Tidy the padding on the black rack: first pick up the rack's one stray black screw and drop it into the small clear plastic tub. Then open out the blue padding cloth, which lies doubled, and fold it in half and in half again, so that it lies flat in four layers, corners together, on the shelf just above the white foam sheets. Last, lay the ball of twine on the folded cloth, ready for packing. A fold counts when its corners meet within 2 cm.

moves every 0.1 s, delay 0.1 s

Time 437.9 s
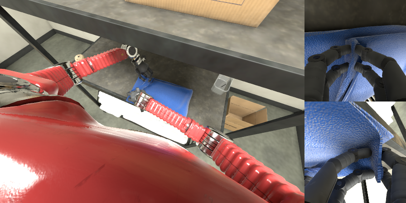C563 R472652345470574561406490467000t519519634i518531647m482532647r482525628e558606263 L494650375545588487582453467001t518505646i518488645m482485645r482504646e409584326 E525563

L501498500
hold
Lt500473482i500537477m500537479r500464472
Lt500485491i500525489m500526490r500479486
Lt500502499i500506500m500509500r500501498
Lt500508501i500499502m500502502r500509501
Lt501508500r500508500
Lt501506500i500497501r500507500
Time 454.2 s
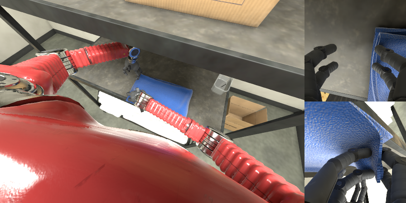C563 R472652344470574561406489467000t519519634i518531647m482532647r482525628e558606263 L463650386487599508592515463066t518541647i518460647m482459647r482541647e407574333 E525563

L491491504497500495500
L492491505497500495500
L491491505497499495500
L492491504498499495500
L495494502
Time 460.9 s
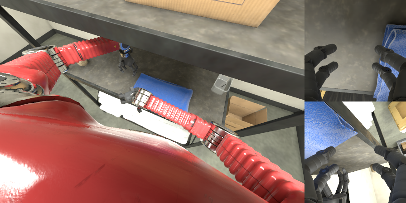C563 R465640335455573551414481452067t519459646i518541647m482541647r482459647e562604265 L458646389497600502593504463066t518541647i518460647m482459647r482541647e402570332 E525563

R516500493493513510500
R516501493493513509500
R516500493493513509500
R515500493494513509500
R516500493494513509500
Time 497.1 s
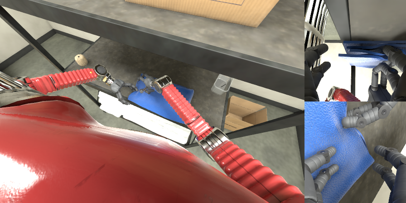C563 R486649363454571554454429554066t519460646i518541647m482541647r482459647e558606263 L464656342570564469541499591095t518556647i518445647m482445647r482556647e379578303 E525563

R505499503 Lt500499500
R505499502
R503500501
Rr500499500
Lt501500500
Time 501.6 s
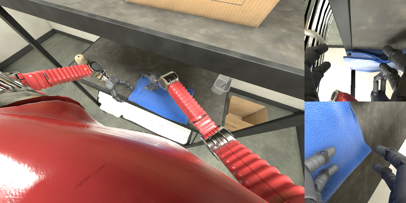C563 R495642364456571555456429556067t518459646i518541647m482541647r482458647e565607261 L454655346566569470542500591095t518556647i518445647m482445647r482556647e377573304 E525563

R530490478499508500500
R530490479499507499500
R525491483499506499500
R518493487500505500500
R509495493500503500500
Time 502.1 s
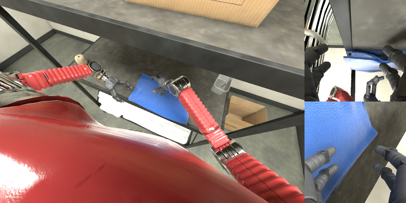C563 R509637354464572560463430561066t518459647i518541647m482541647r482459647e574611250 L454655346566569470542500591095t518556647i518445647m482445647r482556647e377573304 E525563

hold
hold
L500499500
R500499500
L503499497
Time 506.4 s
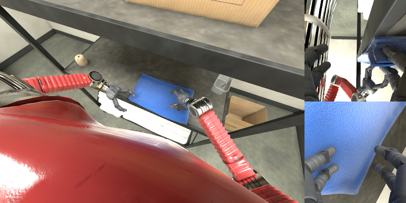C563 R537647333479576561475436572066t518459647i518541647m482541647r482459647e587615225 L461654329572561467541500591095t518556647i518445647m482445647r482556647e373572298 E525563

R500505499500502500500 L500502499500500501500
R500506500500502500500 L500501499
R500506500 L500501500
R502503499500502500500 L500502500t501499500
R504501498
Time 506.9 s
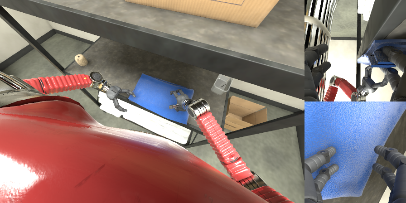C563 R537650333481577561477436573066t518459647i518541647m482541647r482460646e585616224 L461655329572561467541500591095t518556646i518445647m482445647r482556647e373572298 E525563

R506501498500501500500r500498500
R507501497500501500500 L500500499500500501500
R507500497500502500500t500498500
R507500497t500497500e505499497
R507500497500501499500r500496501e506498497 Lt501500501
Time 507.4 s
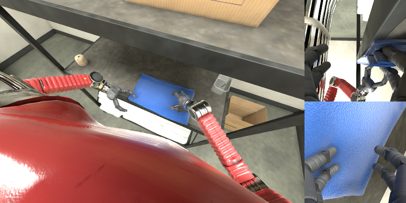C563 R540650332482576562480435574065t518461647i518541647m482541647r482461646e586615222 L461655329572562468541499591095t518555646i518445647m482445647r482556647e373572298 E525563

R507500497500502499500
R507500497t500497500r500495501 Lt502500501
R507500497500501500500t500496500r500495500
hold
Lt501500500
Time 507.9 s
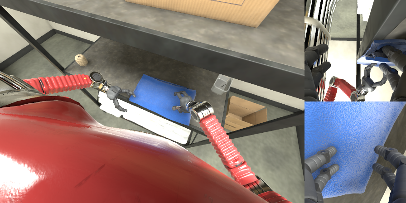C563 R543650331484576563481435574066t519460647i518541647m482541647r482460647e588615221 L461655329572562468541499591095t519555647i518445647m482445647r482556647e373572298 E525563

Rr500495500
hold
Lt501501500
R501498499r500495499 Lt501501499
R501496499t499497500
R501495499r500495499
R500493500r500496500
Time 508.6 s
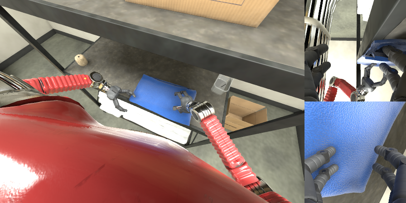C563 R543649331484576563481435574067t518458647i518541647m482541647r482458646e588615221 L461655329572562468541499591095t519556646i518445647m482445647r482556647e373572298 E525563

R497490500
R495487501500499500500t501500500r500500501
R495486501t501502500r500503500
R496487501500499500500r500504500
R497492500t500502500 Lt500500501
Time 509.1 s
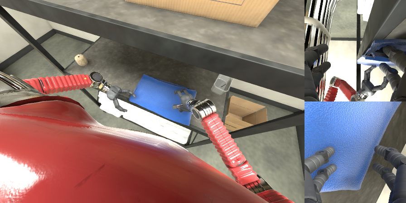C563 R541644331483576562480436574068t519458647i518541647m482541647r482456646e588615223 L461655329572562468542499591095t519556646i518445647m482445647r482556647e373572298 E525563

R499496500
hold
hold
L500497499
L499494500t501501500
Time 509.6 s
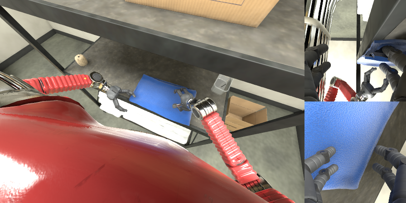C563 R541642331483576562480435574067t519459647i518541647m482541647r482458646e588615223 L461655329572562468541499591095t518556647i518445647m482445647r482556647e373572298 E525563

L496493501
L492494503500500502500
L489497504501500504500
L488499505502500504500t499500500
L488500505502501505500
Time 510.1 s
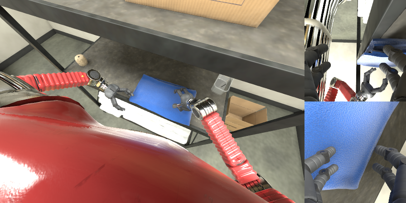C563 R541642331483576562480435574067t519459647i518541647m482541647r482458646e588614223 L456654331569565469541500591095t519556647i518445647m482445647r482556647e371567299 E525563

L488500506503500505500
L488501506503500505500
L489501504502500505500
L493500502
L498499500
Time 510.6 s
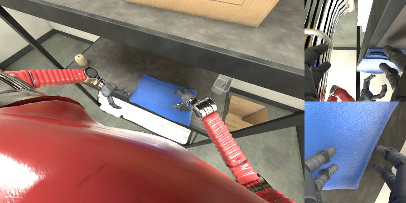C563 R541642331483576562480435574067t519459647i518541647m482541647r482458646e588614223 L451655334563572471542500591095t518556647i518445647m482445647r482556647e370563301 E525563

hold
hold
L498500490499500498500
L495501480499500497500
L494502474499500496500
L496502475498500496500
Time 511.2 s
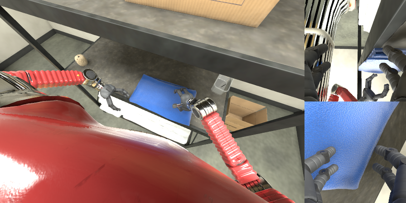C563 R541642331483576562480435574067t519459647i518541647m482541647r482458646e588614223 L449655328565570470542500591095t518556647i518445647m482445647r482556647e368560299 E525563

L504505480498500496500
R497499501 L511507486498500497500
R486497507500497500500 L515508489499500497500
R474495513501495500500 L515505492
R465493517501493500500 L512500496
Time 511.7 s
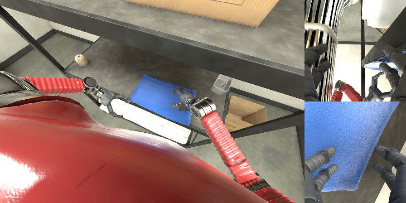C563 R537642333481576562478435573067t519459647i518541647m482541647r482458646e585615227 L454659319570565469542500591095t518556647i518445647m482445647r482556647e369565296 E525563

R460493519501492500500 L510496498499500500500
R460493519502492501500 L507492500
R460494519502492501500 L503490502
R459496519502491501500 L501490503500500499500
R459498519502490501500 L501491504500500498500
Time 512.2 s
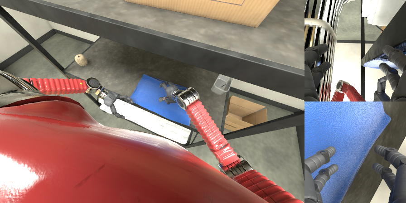C563 R516639343472574561468433567067t519459647i518541647m482541647r482458646e574614242 L457656319570564468541500591095t518556647i518445647m482445647r482556647e369565297 E525563

R460500519502489502500 L502492504499500498500
R460501519502489502500 L502493504499500498500
R460501520502489502500 L502494506
R460501519503489502500 L502494507
R466501516502491501500 L502495508
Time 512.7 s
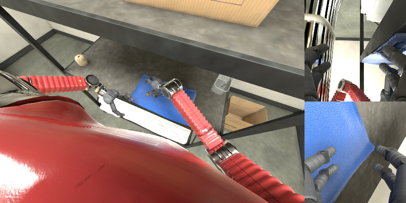C563 R494640354458571556458430557067t519459647i518541647m482541647r482459646e564610256 L459652322572562468541500591095t518556647i518445647m482445647r482556647e369565298 E525563

R475501512501494501500 L502497507
R486499506501496501500
L500498501
hold
hold
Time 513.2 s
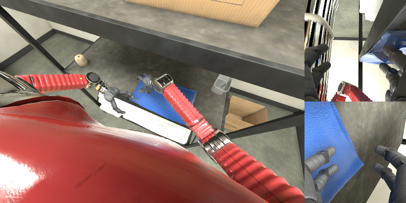C563 R484640358453570554454428552067t519459647i518541647m482541647r482459646e560608260 L459651325572562467541500591095t518556647i518445647m482445647r482556647e370565298 E525563

L500495500
R500499500 L500491500
L501491501
L501493501
L500493501
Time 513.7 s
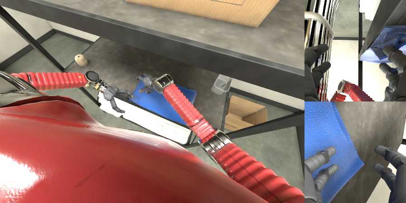C563 R484641358453569554454428552067t519459647i518541647m482541647r482459646e560608260 L459649325571562468541500591095t518556647i518445647m482445647r482556647e369563299 E525563

L500494500
hold
hold
hold
L500503500
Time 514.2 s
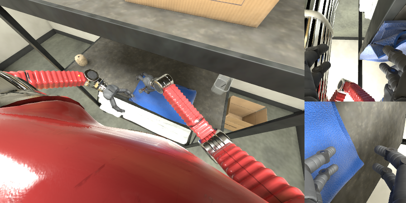C563 R484640358453569554454428552067t519459647i518541647m482541647r482459646e560608260 L460647325571562467541500591095t518556647i518445647m482445647r482556647e369562299 E525563

R499500500 L501508500
R498505500 L501510500
R497509501 L500510500
R497511501 L500509500
R498510500 L500506500
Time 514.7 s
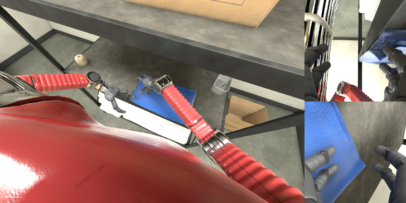C563 R483644359452569554454428552067t519459647i518541647m482541647r482459646e559608260 L460652325572562467541500591095t518556647i518445647m482445647r482556647e371567298 E525563

R499509499 L501505501
R500508500 L501505501
R500508500 L500505501
R500507500 L500505500
R500505499 L500504500499500500500t502501500
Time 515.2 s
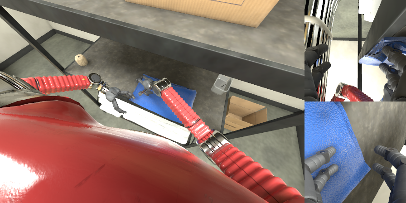C563 R483649359452569554454428552066t519459646i518541647m482541647r482459646e558608260 L460655326572562468542499591094t517555647i518445647m482445647r482556647e372569298 E525563

R500502500 Lt502501500
Lt503501500
hold
Rr500499501 Lt503501500
R499500502t500498500 Lt503501500
R499500504r500498501 Lt503501500
R498500505 Lt503501500
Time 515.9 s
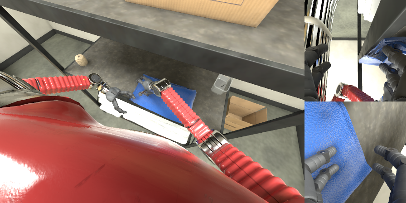C563 R483649360453570554454428552066t519459646i518541647m482541647r482460647e558608261 L460655327572561468542498591094t518555647i518445647m482445647r482556647e372570298 E525563

R498500506500499500500 Lt502501499
R498500506t500499501
R498500506r500499500
R498500506 Lt502501500
R498501505501499500500
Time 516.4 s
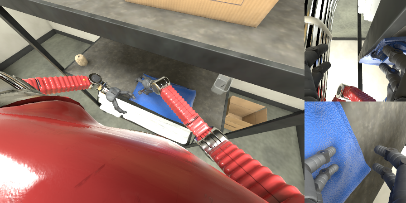C563 R482649362452570553453429552066t519459647i518541647m482541647r482459647e556606263 L460655326572561468542498591095t518555646i518445647m482445647r482556647e372570298 E525563

R499501504
Lt502501501
Rr500499500
Rt499499500
hold
L499500499
L499497499
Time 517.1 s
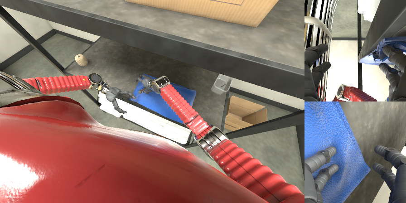C563 R482649363452570553453428551066t518459647i518541647m482541647r482459647e556606264 L460655326572561468542498591095t518556646i518445647m482445647r482556647e372570298 E525563

Rt500498499 L498496499
L498495499
L496496497499500501500
Rr500500499 L493497496500500502500
L492498496
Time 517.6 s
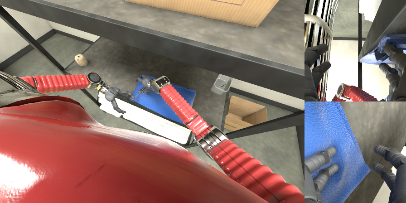C563 R482649363452570553453428552066t518459646i518541647m482541647r482459647e556606264 L459653325571562467542500591096t520557647i518445647m482445647r482556647e370566298 E525563

L492498496500500501500t499499500
Rt501498501 L491498496501500502500t498499500
R500499500r500500501 L489498498502500503500
R500496500 L487498501502500504500
R500492500 L486498504502500505500
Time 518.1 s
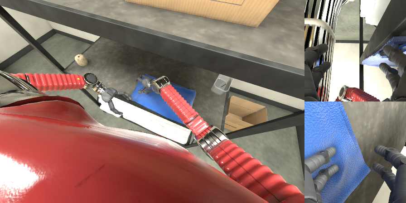C563 R482649363452570553453428551067t519459647i518541647m482541647r482459646e556606264 L454653324569566469542500591095t519556647i518445647m482445647r482556647e368560299 E525563

R501488499t500499500r500500501 L486498504502500506500
R504485497500501500500 L488498503502500505500
R514485492499504500500t500501500 L492498502
R523487486499506500500
R529488483499507499500
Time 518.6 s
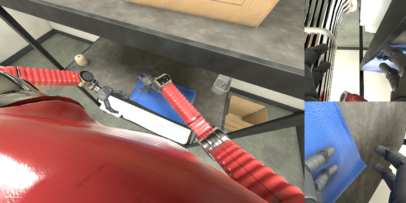C563 R486643360454570554455429554068t519458647i518541647m482541647r482459647e561608260 L448652326564572471541500591095t518556647i518445647m482445647r482556647e367554300 E525563

R530489482499508499500
R526490484499507499500
R519492488499505499500
R511495493
hold
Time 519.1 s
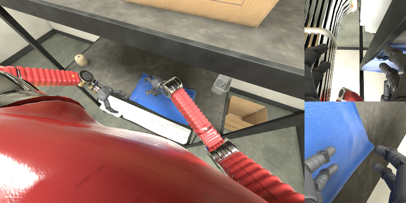C563 R499638353462572558460430560067t519458647i518541647m482541647r482459647e568611252 L448652326564572471541500591095t518556647i518445647m482445647r482556647e367554300 E525563

hold
hold
hold
hold
L503499508500500501500
L505498517
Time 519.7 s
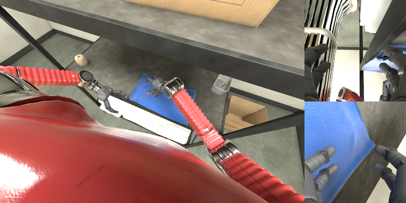C563 R500638352462572558460431560067t519458647i518541647m482541647r482459647e568611252 L448652326563572471541500591095t518556647i518445647m482445647r482556647e367556300 E525563

L507497521
L507497521
L507497519
L506498516
L504499510
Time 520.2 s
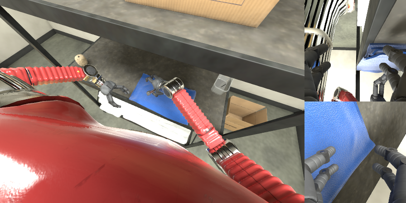C563 R500638352462572558460431560067t519458647i518541647m482541647r482459647e568611252 L452652337563572471542501591095t518556647i518445647m482445647r482556647e371563302 E525563

hold
hold
R500498499500501500500
hold
R500499500500500500500
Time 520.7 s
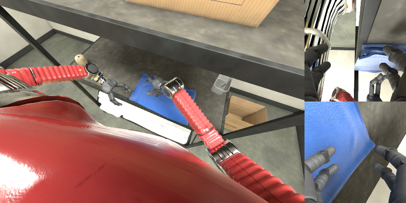C563 R500638352462572558461431560067t519458647i518541647m482541647r482459647e568612252 L452652338563572471541500591095t518556647i518445647m482445647r482556647e371564302 E525563

hold
hold
R513497492499503500500
R527496485499507500500 L500498500t500502500i500498500m500498500r500502500
R539494478499509499500 L506493505502500504500m500497500
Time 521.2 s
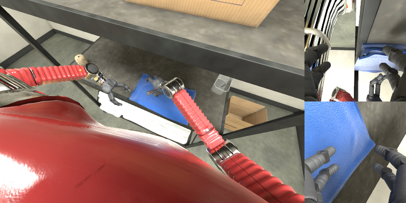C563 R504638350464573559462431562067t519458647i518541647m482541647r482459647e571613248 L452652338563572471541500591095t518556647i518445647m482445647r482556647e372564302 E525563

R545494475498510499500e526505472 L512488510504500508500
R548494474498511499500e527503471 L515487513505500510500t500504500i500496500m500496500r500504500
R548494474498512499500 L517487515505500510500t500501500i500498500m500499500r500502500
R546494474498512499500 L518489514505500511500t500504500i500495500m500496500r500505500
R545494476498511499500 L519491513506500512500t500501500i500499500m500499500r500501500
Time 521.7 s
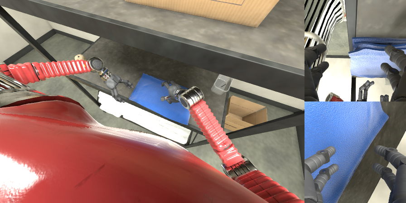C563 R528635337477575562475434570067t519458647i518541647m482541647r482459647e584615232 L459647345551583477541500591102t518559647i518441647m482441647r482559647e375565308 E525563

R536495481498508499500 L520495512506500513500t500504500i500496500m500496500r500504500
R526496486498506499500 L522499511506500513500t500501500i500499500m500499500r500501500
R514498492499504499500 L522500511506500513500t500504500i500495500m500495500r500504500
L522500511506500514500t500501500i500499500m500499500r500501500
L522500511506500514500t500504500i500496500m500496500r500504500
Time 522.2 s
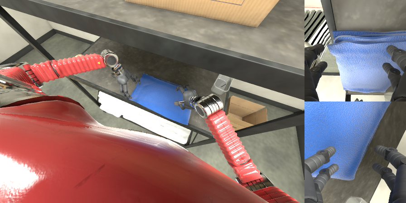C563 R543634329485577563482436575067t519458647i518541647m482541647r482459647e589614224 L470646351530594486542500591112t518564647i518436647m482436647r482563647e387575316 E525563

L522501511506500513500t500501500i500499500m500499500r500501500
L521502510506500513500t500504500i500496500m500496500r500505500
L519504508506500512500t500506500i500493500m500493500r500507500
L514507504505500510500t500508500i500492500m500492500r500508500
L507511501504500507500t500505500
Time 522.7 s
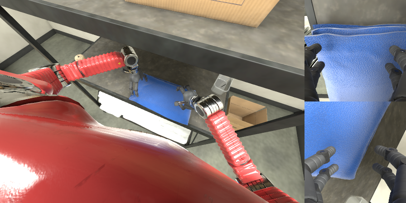C563 R543634329486577562482436575067t519458647i518541647m482541647r482459647e589614224 L480648357507600497541500591125t518570647i518429647m482429647r482571647e403584323 E525563

L502512499503500505500
L502511498502500503500
L501506499i500501500
hold
hold
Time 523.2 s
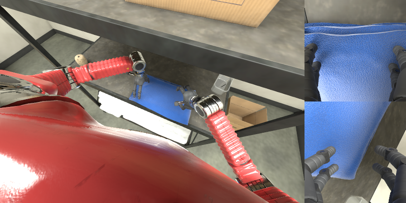C563 R543634329486577562482436575067t519458647i518541647m482541647r482459647e589614224 L481654357500600500541500591126t518574647i518426647m482426647r482574647e406586323 E525563

L500499499
hold
L500499499500500501500
hold
L500501500
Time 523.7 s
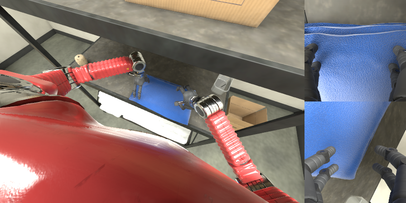C563 R543634329486577563482436575067t519458647i518541647m482541647r482459647e589614224 L481654357500600500541500591126t518574647i518427647m482426647r482574647e407586323 E525563

L500503500
L500504499
L500504499
L500504500
L500503500
